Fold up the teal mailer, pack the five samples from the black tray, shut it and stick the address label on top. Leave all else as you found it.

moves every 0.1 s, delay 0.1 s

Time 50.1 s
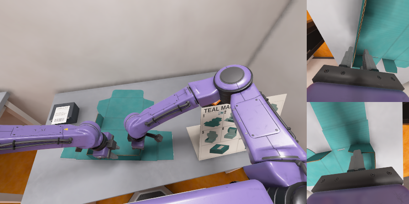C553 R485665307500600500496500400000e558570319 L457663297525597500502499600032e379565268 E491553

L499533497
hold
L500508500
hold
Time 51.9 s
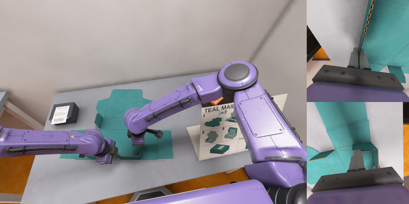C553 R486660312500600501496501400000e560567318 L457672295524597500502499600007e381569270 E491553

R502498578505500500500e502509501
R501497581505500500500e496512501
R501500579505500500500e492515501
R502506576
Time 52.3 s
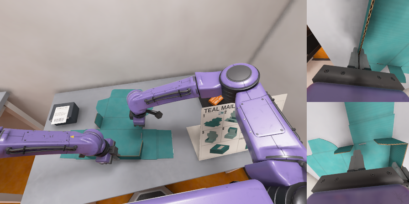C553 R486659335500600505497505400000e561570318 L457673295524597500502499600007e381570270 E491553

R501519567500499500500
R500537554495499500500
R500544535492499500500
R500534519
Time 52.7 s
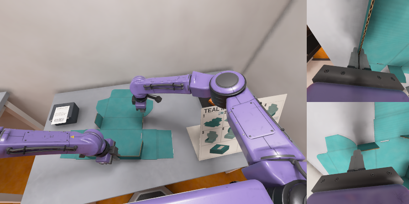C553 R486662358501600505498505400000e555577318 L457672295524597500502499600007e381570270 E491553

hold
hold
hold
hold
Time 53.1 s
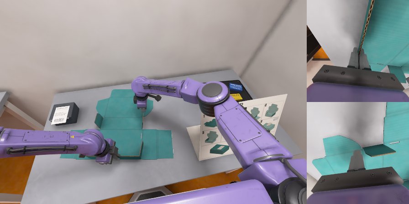C553 R486671362500600500498500400000e549584316 L457672295524597500502499600007e381570270 E491553

hold
hold
R500502499
hold
hold
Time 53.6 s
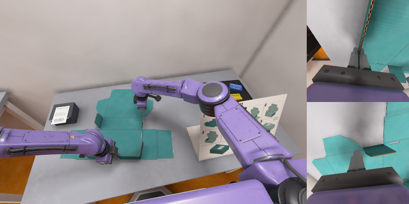C553 R486671362500600500498500400000e549584316 L457672295524597500502499600007e381570270 E491553

hold
R499510498
R498517495500499500500e499512497
R497520491e499512497
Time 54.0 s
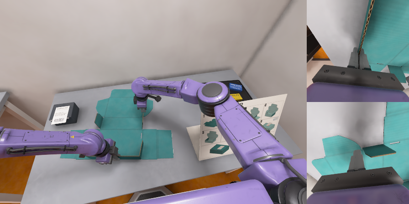C553 R486672362500600500498500400000e549585316 L457672295524597500502499600007e381570270 E491553

R497514488
R498500486
R500486484
R500476481
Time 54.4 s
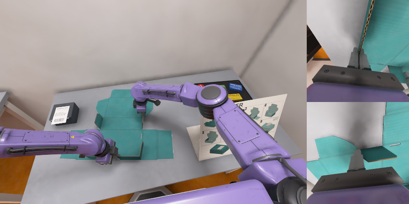C553 R485675358500600500499500400000e549587316 L457673294524597500502500600007e381570270 E491553

R500472477
R500473471
R500476466e519478503
R499481461e517481502
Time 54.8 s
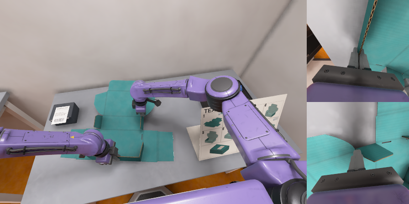C553 R486667352500600501499501400000e554580318 L457673294525597499503500600007e381570270 E491553

R499486459e516485501
R500493458
R500498457
R500504458
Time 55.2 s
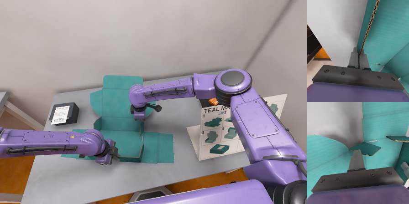C553 R485661339500600502499502400000e559574318 L457672294525597499503500600007e381570270 E491553

R500508461
R501511467e503500500
R500511472
R500509481
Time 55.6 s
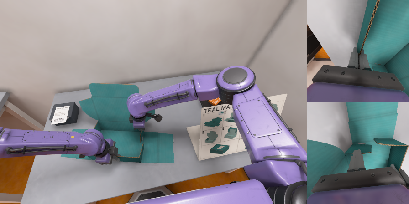C553 R485663327500600501499501400000e560571319 L457672294525597499503500600007e381570270 E491553

hold
hold
hold
hold
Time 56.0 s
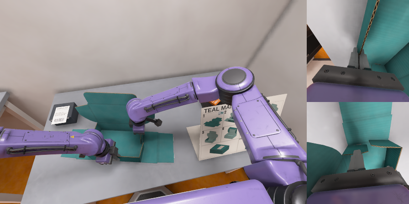C553 R485664324500600500499501400000e560572319 L457672295525597500503500600007e381570270 E491553

R501503496500499500540
R501503491500499500540
R501503488500500500535
R501505487
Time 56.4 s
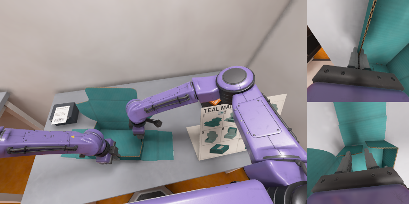C553 R485663322500600501500501400050e560571319 L457672295524597500503499600007e381570271 E491553

R500505487
R500504486
R500502489
R500502493
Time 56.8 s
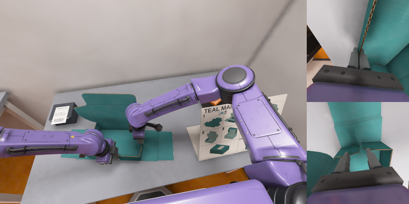C553 R485664317500600501499501400051e560570318 L457672294524597500503500600007e381570270 E491553

R500505498e501505500
R500508500
R500509500
hold
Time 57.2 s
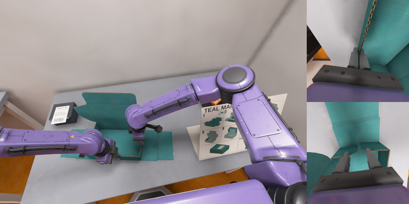C553 R485664317500600501499501400050e559570319 L457672295524597500503499600007e381570270 E491553

hold
hold
L500501500499499500523
hold
hold
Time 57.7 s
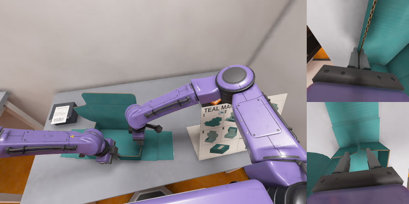C553 R485664317500600501499501400049e559570319 L457672295524597500503499600015e381570270 E491553

L499502501500500500500
L499495502
L499482503500500500500
L499469503500499500500
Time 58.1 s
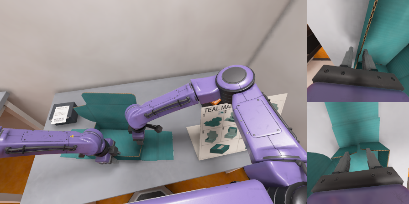C553 R485664317500600501499501400049e559570319 L457671295524597500502500600030e381570270 E491553

L500462503
L500467503
L500479502499499500500
hold
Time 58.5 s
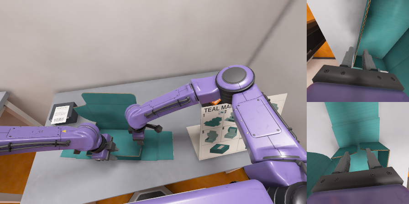C553 R485664317500600501499501400049e559571319 L457660296524597500501499600030e379563267 E491553

hold
L500501502500500500500
hold
hold
L475499505498487503470e487500480
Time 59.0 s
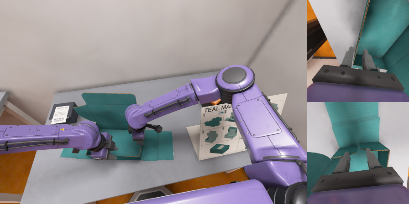C553 R485664317500600501499501400049e559571319 L457658296524597500501500600030e379562266 E491553

L450497508497474507500e479498463
L428495511496463510500e474498449
L420495510495460511500e478500448
L419495511494459511500e481504449
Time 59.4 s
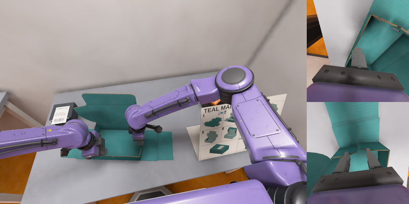C553 R485665317500600501499501400050e559571319 L442657298517598503474502597000e374563257 E491553

L420496512494459510500
L421500514495459509500
L422505517495459508500
L424512520496458507500
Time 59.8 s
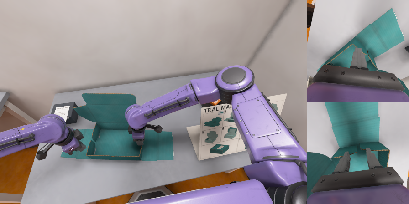C553 R485664317500600501499501400050e559571319 L417656302506600503435502576000e368564242 E491553

L425518523496458505500
L427524527498458503500e501502508
L428528529499459502500e503502517
L434531529500461502500
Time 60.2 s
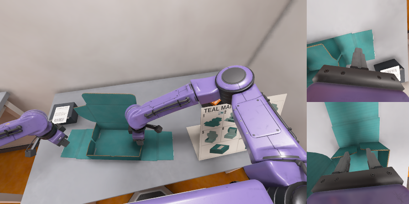C553 R485665317500600501499501400050e559571319 L394661309501600500408501538000e368565240 E491553

L442533526500466501500
L459536519500476501500
L476536512500486501500
L489528506
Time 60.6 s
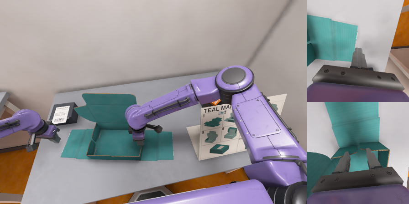C553 R485665316500600501499501400050e559571319 L376671316500600500400500504000e370566248 E491553

hold
L499507502501499500500
hold
hold
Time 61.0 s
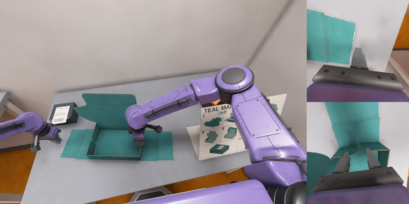C553 R485665317500600501499501400050e559571319 L375676317500600500400500501000e371568253 E491553

hold
hold
L502511503500501500500
L505520505500502500500
L506525506500503500500
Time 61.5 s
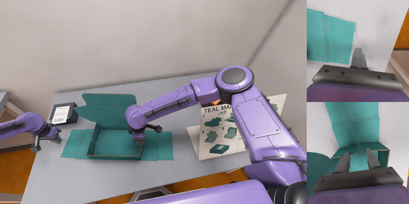C553 R485665317500600501499501400050e559571319 L375678317500600500400500501000e371568253 E491553

L506522505
L507515503
L509508501
L508504501e500501500
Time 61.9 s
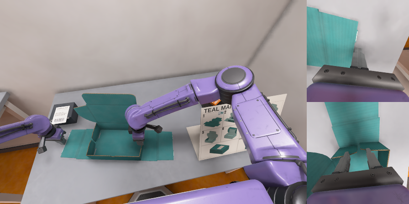C553 R485665316500600501499501400050e559571319 L377684319500600500400500503000e374571258 E491553

L505501500
L504494501
L505485500
L508476501500500497500
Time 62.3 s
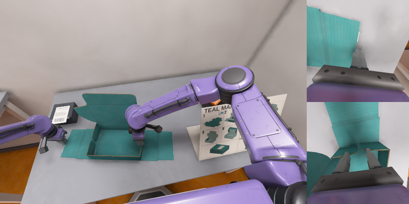C553 R485665317500600501499501400049e560571319 L378683318499600500400499503000e374571258 E491553

L511471501499500493500
L518469501499500488500
L525468500499500483500
L535470500499500478500
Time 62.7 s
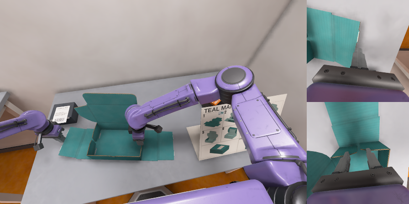C553 R485665317500600501499501400050e560571319 L381674319506600500400506503000e372568254 E491553

L543474500499500473500
L549481500499500470500
L550490500499500469500e497514494
L546501500500500471500e500516502
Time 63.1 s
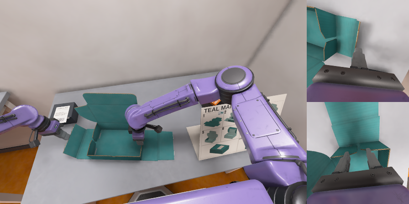C553 R485665317500600501499501400050e559571319 L393665318533594499406533503000e370568249 E491553

L538511500500500475500e501517507
L523521500500500485500e505514511
L508529500499500495500e505513513
L492537500500500508500
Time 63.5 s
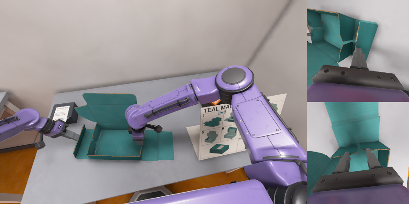C553 R485665317500600501499501400050e559571319 L404667318555583499417555503000e370572251 E491553

L482538502500500516500
L479535502501500519500
L481530501501500518500
L490513501500500510500
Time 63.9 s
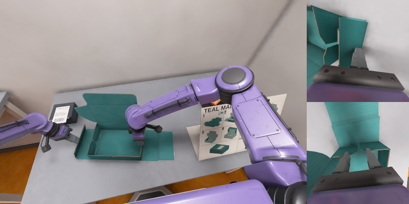C553 R485665317500600501499501400050e559571319 L400678318543590499410543503000e372574255 E491553

L499496501500500501500
L509481501499500491500
L515474501500500485500
L520473500499500481500
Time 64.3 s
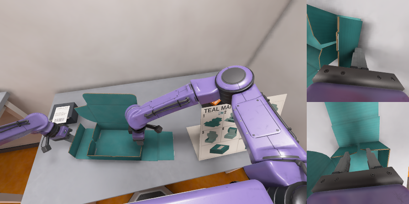C553 R485665317500600501499501400049e559571319 L399677318541591499409541503000e372573255 E491553

L523474500499500479500
L526476500499500477500
L527479501500500477500
L521486501500500483500
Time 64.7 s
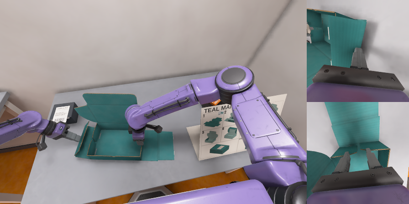C553 R485665317500600501499501400049e559571319 L406668318560580498420560502000e371574252 E491553

hold
hold
hold
hold
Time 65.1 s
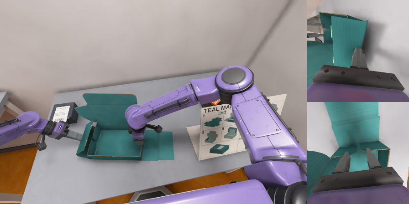C553 R485665317500600501499501400050e559571319 L410665318569572498428569502000e371575252 E491553

L501500501500500500540
L500500501500500500540
L500500501500500500540
L502501501500500500522
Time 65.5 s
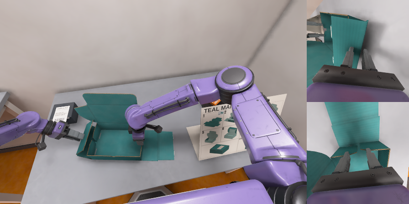C553 R485665317500600501499501400050e559571319 L410665318569572498428569502039e371575252 E491553

L509503499500500499500
L518506496500500498500
L527505491
L532503487499500498500e497501491
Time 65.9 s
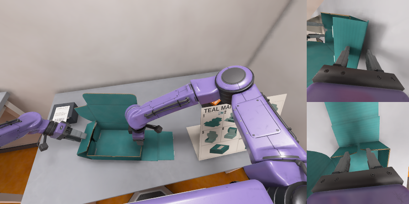C553 R485665317500600501499501400050e559571319 L413665317570571499429570502050e371575252 E491553

L534499486499500502500
L533499486498500506500
L527501488495501515500
L519504489491502522500
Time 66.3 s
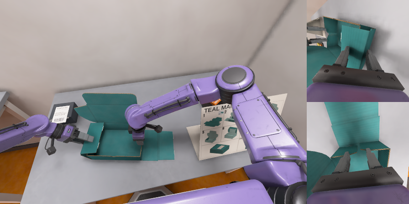C553 R485664317500600501499501400049e560571319 L423664312568573498427568501050e370574249 E491553

L511506492489503528500e512474529
L506508494487504532500e519471540
L503509495487505533500
L501511496487506534500
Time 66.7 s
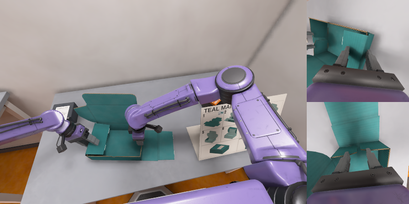C553 R485665317500600501499501400050e559571319 L427666309543589487410543497050e373568256 E491553

L500515497487507533500
L498520499487507531500
L495524500488506523500
L491525500489504515500
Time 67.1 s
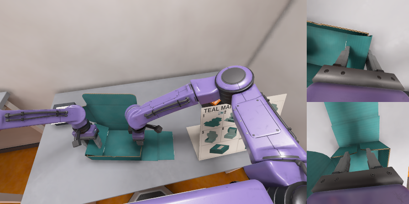C553 R485665317500600501499501400049e559571319 L427671308509595471400509500050e386559274 E491553

L486523501492503507500
L483520501e503517506
L488515501
L494510501
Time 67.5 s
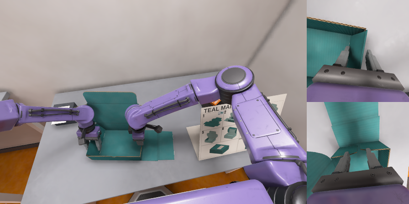C553 R485665317500600501499501400050e559571319 L423677308499593463400500503050e394563283 E491553

L498507501
hold
hold
hold
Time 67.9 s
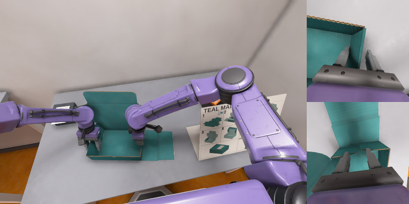C553 R485665317500600501499501400050e559571319 L423679308499593463400501503050e393565283 E491553

L498503501500500501460
L498502501500499501460
L497502500499500501464
hold
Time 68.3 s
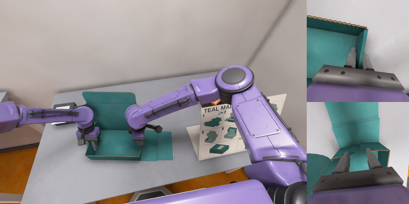C553 R485665317500600500499500400050e559571319 L422679308499593463400500503015e393565283 E491553

hold
hold
hold
L502506500500500500507
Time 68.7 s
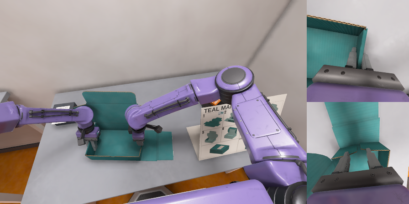C553 R485665317500600501499501400050e559571319 L422679308499593463400500503014e393565283 E491553

L502509500
L502512500
L502515500
L502517500499500500507
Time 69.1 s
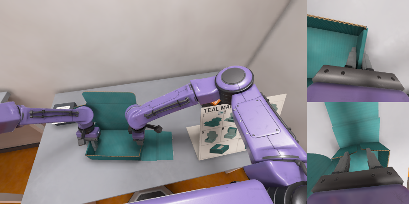C553 R485665317500600501499501400050e559571319 L422679309499593464400500503015e393565283 E491553

L502517499
L502516498
hold
hold
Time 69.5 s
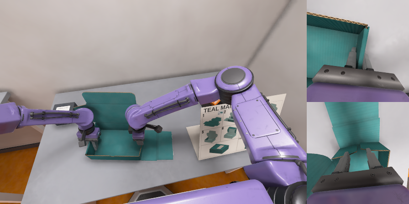C553 R485665317500600501499501400050e559571320 L422681310499595468400500503015e393565284 E491553

hold
hold
L501508497493499500490
L501503497
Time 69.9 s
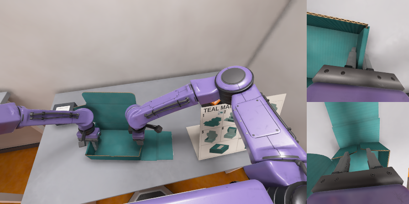C553 R485665317500600501499501400050e559571320 L422681310499595468400500503015e393565284 E491553

L502498497493499500493
L502494497493500501493
L503493497494500500493
L502495498494500500494
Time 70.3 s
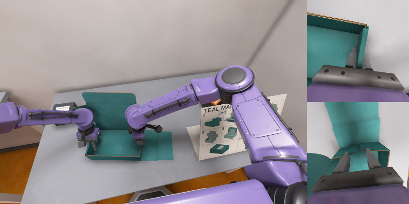C553 R485665317500600500499500400049e560571319 L422680309499595467400500503013e393564282 E491553

L502498497
hold
L501500498
hold
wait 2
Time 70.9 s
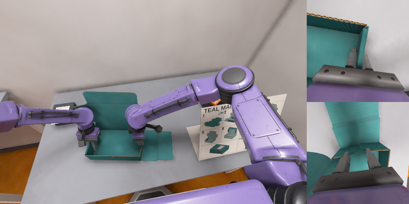C553 R485665317500600500499500400049e559571319 L422679309498594467400498503013e393563283 E491553

hold
L501505499495500498507
L501508499
L501511499
L501511500e502511503
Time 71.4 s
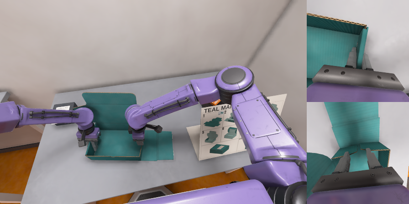C553 R485665317500600501499501400050e560571319 L422680309499594465400500503014e394564283 E491553

L501512500e503512504
L501515500e502513503
hold
L501514500496500500507
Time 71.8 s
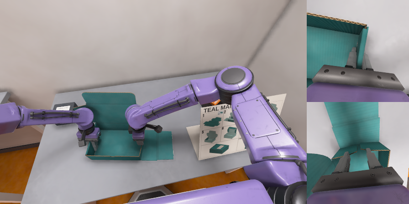C553 R485665317500600501499501400050e559571320 L422681310499594466400500503014e393566284 E491553

hold
L501512499
hold
hold
R500507502499500500500
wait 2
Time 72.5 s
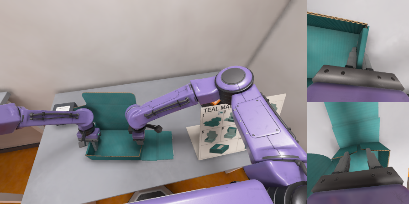C553 R485665317500600501499501400050e559571320 L422681310499595468400500503014e393566284 E491553

hold
L501512499494500500510
L501513499494500500508
hold
hold
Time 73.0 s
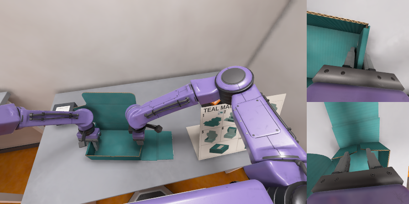C553 R485665317500600501499501400050e559571320 L422682310500595468400501502022e392566283 E491553

L500512498
hold
hold
R500501501499500500460 L500509497492501502478
R501495500499501500460 L499506497
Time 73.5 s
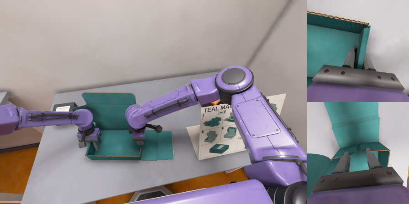C553 R485665317500600501499501400050e559571320 L422682310501595469400502502022e392566283 E491553

R502490499499504500460e506493500 L501503497
R505485499500507500480 L500501497
R511486498500513500500 L499500497
R517488496500520500500 L498500497
